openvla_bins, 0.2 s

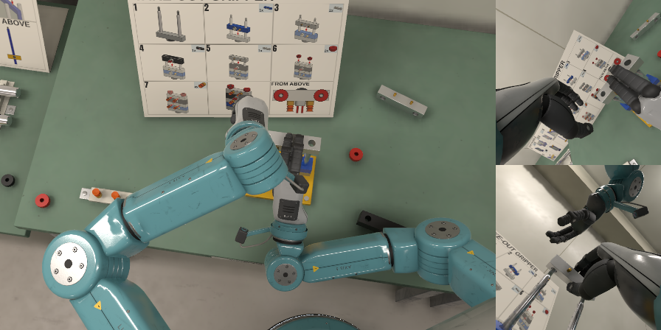R 78 -36 992, 14 -88 46, 2 -47 -88, 16, tips 15 31 124, 21 62 125, 4 62 125. L -15 -51 944, -29 25 92, -16 94 -30, 40, tips 16 -19 124, 22 -75 126, 4 -75 125. Base. Camera 1960, 1 -32 -95

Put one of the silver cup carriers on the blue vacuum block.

128 133 141 128 128 128 4 128 128 128 128 128 128 128 128 128 128 128 128 128 128 128 108 128 128 128 128 128 128 128 128 128 128 128 128
